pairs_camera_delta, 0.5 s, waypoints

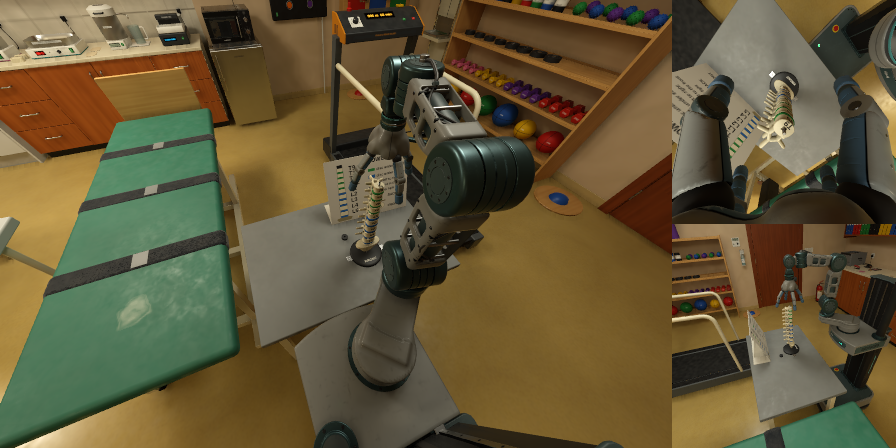R 134 -135 656, 0 62 78, -92 30 -24, 160, tips 0 -94 157, 93 0 157, 0 94 157, -94 0 158. Base. Head -22 52. Camera 854, 0 -62 -78

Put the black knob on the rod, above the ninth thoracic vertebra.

position x=+0 y=-24 z=-30 rotation rx=-0.2 ry=+0.0 rz=+0.0 thumb thumb_x=+0 thumb_y=+1 thumb_z=+0 index index_x=+0 index_y=+0 index_z=+0 middle middle_x=+0 middle_y=+0 middle_z=+0 ring ring_x=+0 ring_y=+0 ring_z=+0 | base forward=+0 left=+0 turn_left=+0.0
